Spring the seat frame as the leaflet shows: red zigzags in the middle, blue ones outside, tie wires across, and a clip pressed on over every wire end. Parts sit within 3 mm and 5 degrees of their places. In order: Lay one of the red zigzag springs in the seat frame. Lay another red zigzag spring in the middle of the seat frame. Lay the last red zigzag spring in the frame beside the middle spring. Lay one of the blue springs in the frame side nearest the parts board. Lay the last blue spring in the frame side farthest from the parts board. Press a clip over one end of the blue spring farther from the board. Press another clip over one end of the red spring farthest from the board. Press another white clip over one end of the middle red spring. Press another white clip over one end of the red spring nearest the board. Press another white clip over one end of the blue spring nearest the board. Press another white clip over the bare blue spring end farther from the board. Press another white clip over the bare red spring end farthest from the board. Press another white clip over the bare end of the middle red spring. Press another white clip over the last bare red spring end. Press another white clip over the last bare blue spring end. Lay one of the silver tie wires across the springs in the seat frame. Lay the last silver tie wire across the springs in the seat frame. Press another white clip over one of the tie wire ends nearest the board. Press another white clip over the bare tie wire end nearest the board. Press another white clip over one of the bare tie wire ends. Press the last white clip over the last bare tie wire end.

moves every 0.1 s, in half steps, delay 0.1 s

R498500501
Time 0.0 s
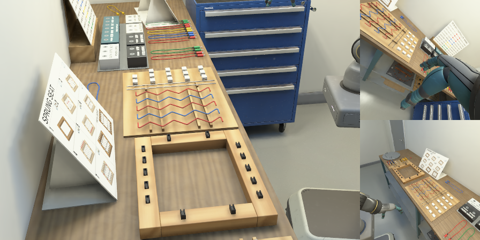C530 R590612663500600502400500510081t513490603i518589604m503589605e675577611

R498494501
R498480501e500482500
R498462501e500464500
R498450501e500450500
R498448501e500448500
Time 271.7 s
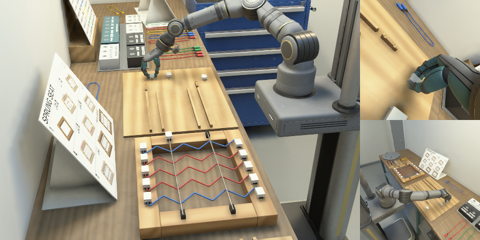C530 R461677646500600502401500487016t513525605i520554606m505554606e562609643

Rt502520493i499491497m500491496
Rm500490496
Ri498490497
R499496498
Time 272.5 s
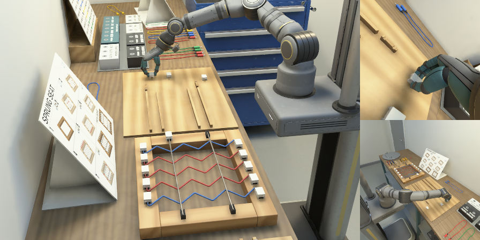C530 R461675646500600502401500487014t513527605i520553605m506553605e562609643

R514440457
R523440430
R533446405
R541454385e529420461
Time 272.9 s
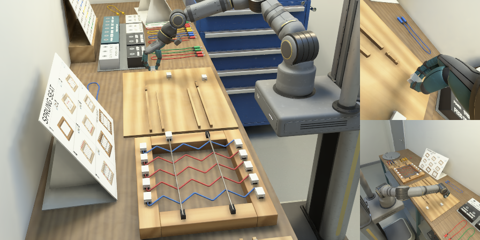C530 R464665637499600502401500487014t513527605i519553605m506553605e565601641

R546464378
R548470373
R549478370
R551482369
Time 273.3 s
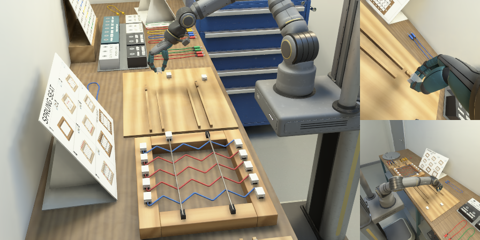C530 R473658613499600502401499487014t513527605i519553605m506553605e571583630

R552488371
R552492371e517444413
R553496373e518452411
R554498372e520458407
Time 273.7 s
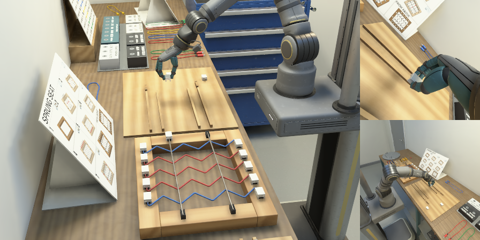C530 R481657594499600502401499487014t513527605i519553605m506553605e574574618

R554498372e523464403
R556498371e525472407
R556500371e527480415
R554502372e521488429
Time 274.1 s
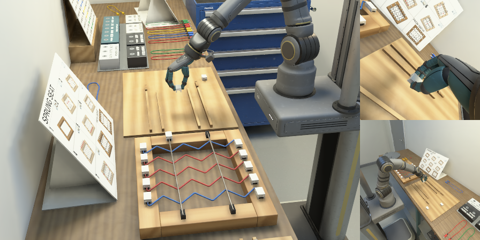C530 R491656571499600502401500487014t513527605i519553605m506553605e578568601

R554504372500502500500e510494448
R554506372e494500470
R554510372e474506484
R553514377e455510491
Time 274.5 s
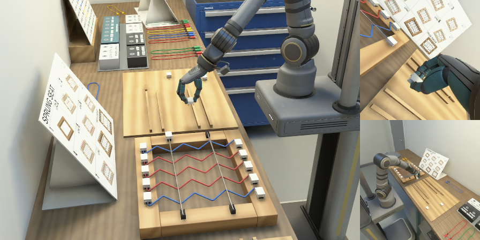C530 R501657549499600503401500488014t513527605i519553605m506553605e580566591

R551518387e444516490
R546522403
R538524420
R528526444
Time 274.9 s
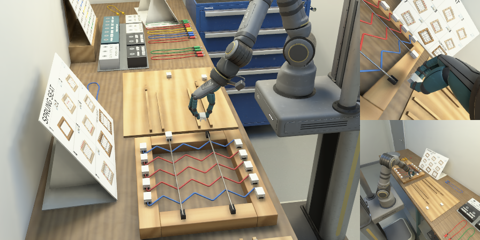C530 R509661530499600503401500488014t513527605i519553605m506553605e572568589

R517524467497498499500
R508518485
R503510496
R500504500500500500500
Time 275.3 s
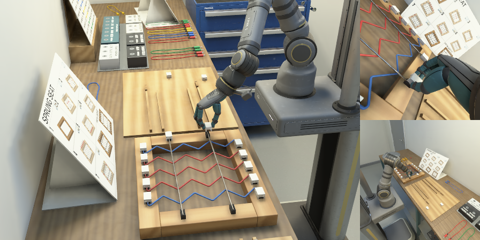C530 R513664524499600502401500487014t513527605i519553605m506553605e565571586

R499500503
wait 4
R499498503
hold
hold
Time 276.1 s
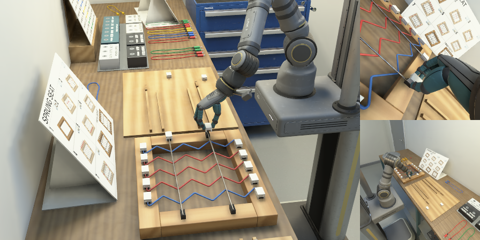C530 R513665524499600502401500488014t513527605i519553605m506553605e565571586

R499500503
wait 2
R498500501
R496504502
R496508502498496501500
R497512504498494501500
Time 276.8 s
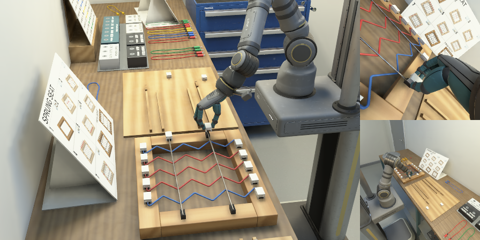C530 R512665524499600502401500488014t513527605i519553605m506553605e565571586

R499512503496492502500
R499512503
R498512501
R498512501
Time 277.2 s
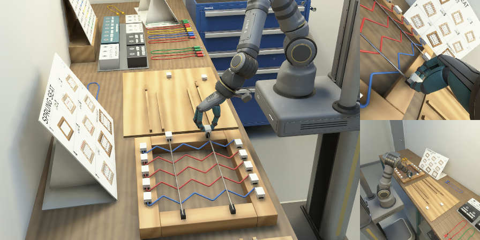C530 R512667524498600501401499484014t513527605i519553605m506553605e564572586

R498512501
R499510503
R499510503
R498510501
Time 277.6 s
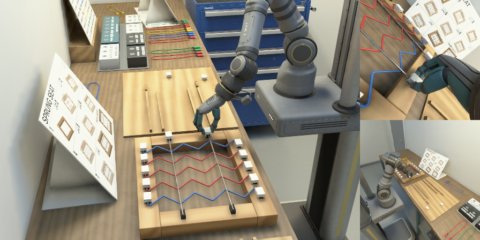C530 R512669524498600500401499484014t513527605i519553605m506553605e563573586

R498510501
R498510501
Rt501519493i500492497
hold
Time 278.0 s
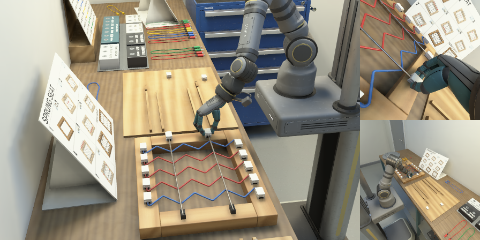C530 R512670524498600500401498484013t513527605i519553605m506552605e562573586

hold
R498500501t500510497i499496499m499496499
R497492504t500501500i499500500m500500501
R490482512t500499500i499501500m500501500
R483472524t500499500i500502500m500502500
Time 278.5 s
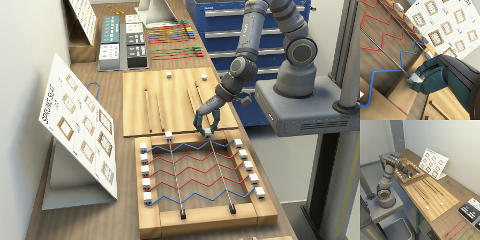C530 R512670524498600500401499484016t513525605i520554605m505553606e562573586

R470468547t499499499i500502500m500502499
R455470567t499500499i500503500m500503500
R444476589t499494499i500507500m500507500e535484529
R437478603i500505500m500506500e531488531
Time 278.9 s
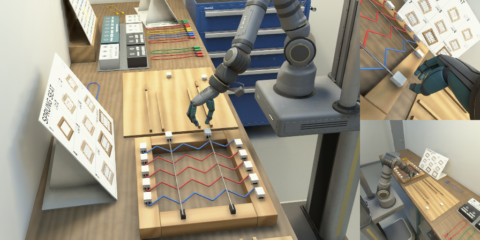C530 R507665532499600500401499484020t513523604i520556605m505556605e568570589

R437482616t500495500e525492532
R438486623502502499500t500498500
R442490625
R445492626
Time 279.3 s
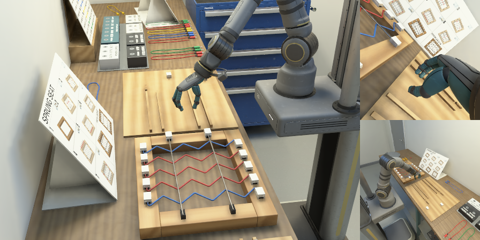C530 R496662552499600501401499484031t513517604i520560605m505561605e572568594

R448494629
R452496632501502502500e497516571
R457498633
R460498634
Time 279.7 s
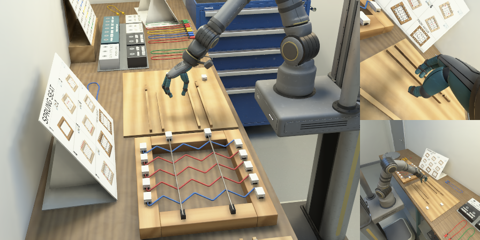C530 R487661574499600501401499485031t513517604i520560605m505561605e572570604

R464500634502502499500
R466502633
R471506633
R475508633e513558589
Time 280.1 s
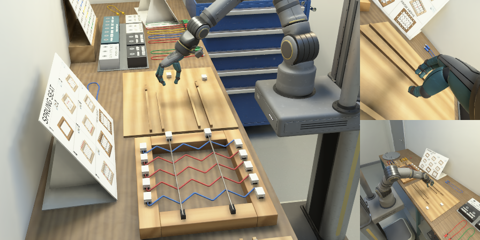C530 R481661597499600501401499486031t513517604i520560605m505561605e573576620

R480510635502502499500e516562586
R485510635
R489514635
R492516631
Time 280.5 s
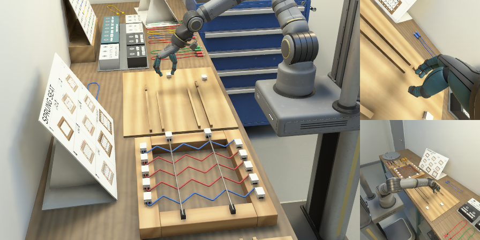C530 R477663621500600502401500486031t513517604i520560605m505561605e575586635

R498522622
R503526608
R505532587
R505536564
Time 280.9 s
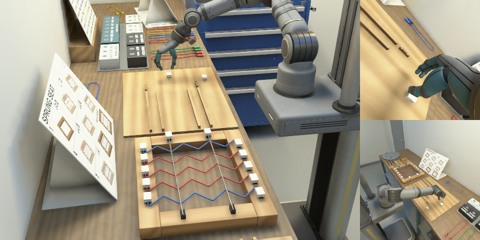C530 R477667641500600502401500486031t513517604i520560605m505561605e578597644

R504532538e504532516
R503526519e503520510
Re500510504
hold
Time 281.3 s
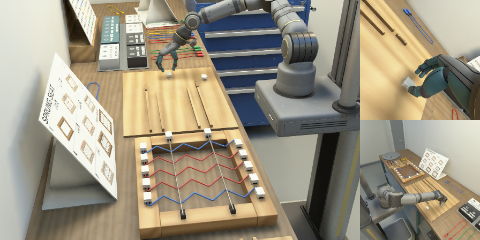C530 R478672648500600502401500486031t513517604i520560605m505561605e579603648

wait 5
R499500498
hold
hold
R501504497
R503508496
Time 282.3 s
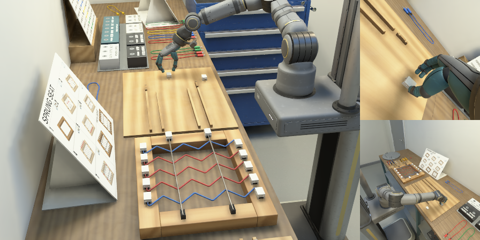C530 R478673648500600502401500487031t513517604i520560605m505561605e579603648

R503514496500502500500
R502520499
R502520499
R500520500
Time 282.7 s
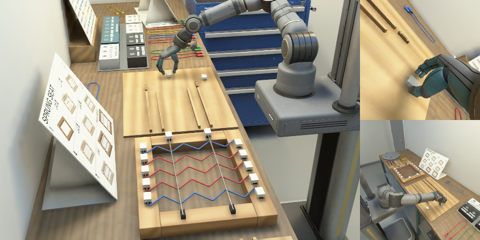C530 R478675648500600502401500487031t513517604i520560605m505561605e578603648

R499514498
hold
R500504500
hold
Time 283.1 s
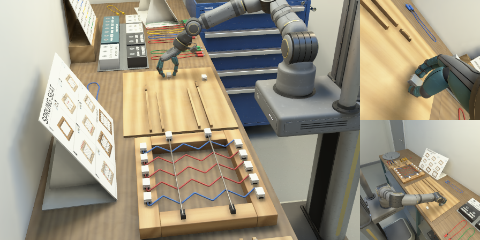C530 R478678647500600502401500487031t513517604i520560605m505561605e578604648

hold
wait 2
Rt500505500i500496500m500496500
hold
Rm500496500
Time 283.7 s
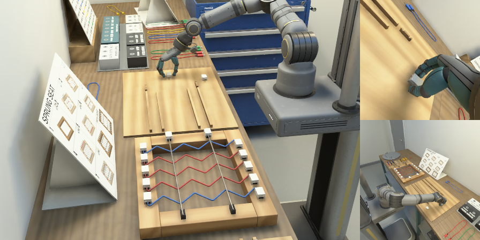C530 R479678648500600502401500487027t513519604i520559605m505559605e578604648

Rt500504500i500496500m500496500
Rt500503500i500496500m500496500
Rt500503500m500496500
Rt500503500i500496500m500496500
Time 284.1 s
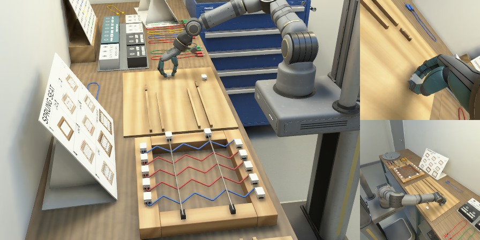C530 R479678648500600502401500487018t513524604i520554605m505555605e578604648

Rt500499500i500496500m500496500
Rt500502500i500499500m500499500
Rt501510497i499497499m500497498
R499498498t502518494i499495498m500495497
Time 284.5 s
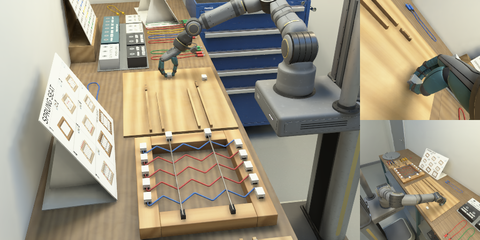C530 R478678648500600502401500487017t513523605i520552605m505552605e578604648

R499492498t502519493i499493497m499493496
R500478496t501518494i499491497m499491497
R501464493t501516495
R501452479
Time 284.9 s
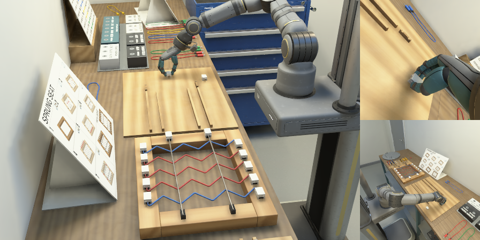C530 R479676647500600502401500487014t513526604i520553605m505553605e578603648

R502448459
R504450433e508454476
R505456408
R506464387
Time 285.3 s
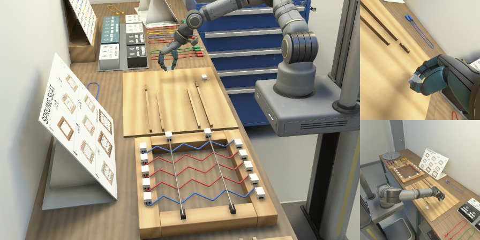C530 R479667639499600502401500487014t513526604i520552605m505552605e580597645

R506472374
R507480367
R507486367498500501500
R505490368e476446425
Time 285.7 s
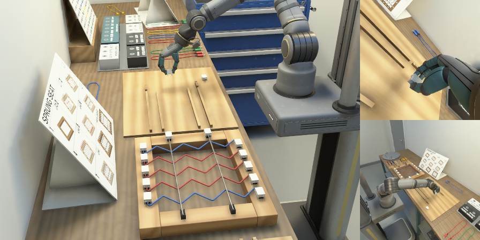C530 R480662618499600502401500488014t513526604i520552605m505552605e578585635

R505494368
R505496368500498500500
R507498367
R509498366
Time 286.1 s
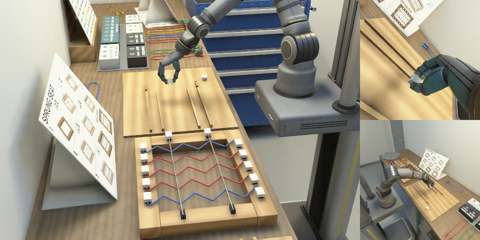C530 R482661595499600502401499487014t513526604i520552605m505552605e573576620

R509498366e477480422
R507498367
R507500367
R507502367
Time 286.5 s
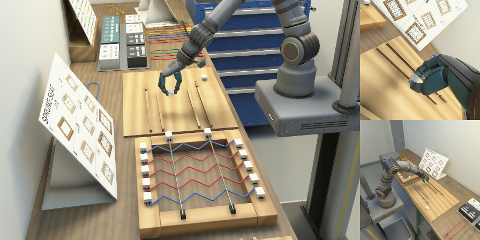C530 R483661571499600502401499487014t513526604i520552605m505552605e569572606

R508502364
R509502366498498501500e453518461
R509504366e449524461
R508504369e445530458
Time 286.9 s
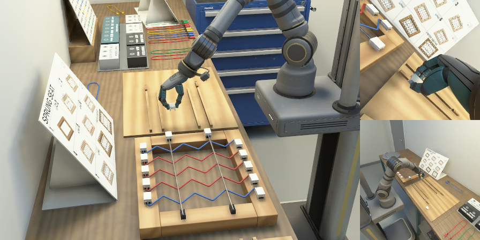C530 R485662548499600502401499486014t513526604i520552605m505552605e562573597

R507506367e445536447
R507506367e445542440
R507504367e451546433
R508504369t500517494m500492496e454550427
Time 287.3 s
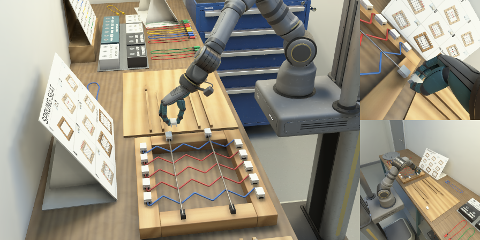C530 R486663525499600502401499486014t513526604i520552605m505552605e553579589

R510504368e462554420
R512506367e468558413
R510508368e478564406
R508508373e487566406
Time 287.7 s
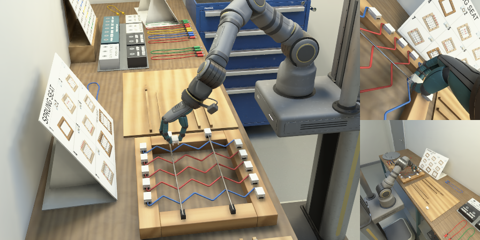C530 R488664501499600502401500486014t512526604i520552605m505552605e545588575

R506506383e496568408
R505504399
R502504419
R502502441
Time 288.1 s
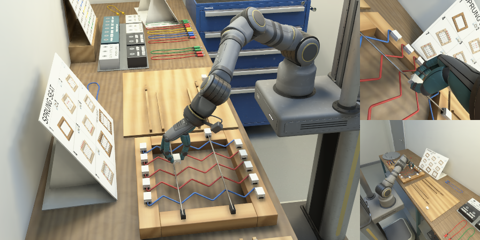C530 R489665481499600502401500486014t512526604i520552605m505552605e544600559

R501500462
R502500477
hold
hold
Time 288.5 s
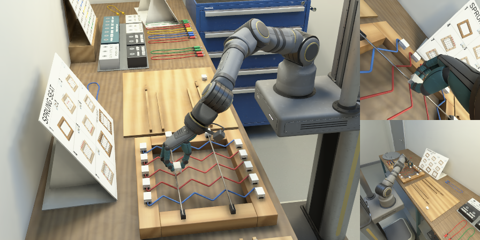C530 R489666474499600502401499486014t512526604i520552605m505552605e546606551

hold
Rt502517494
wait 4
R499496503
hold
hold
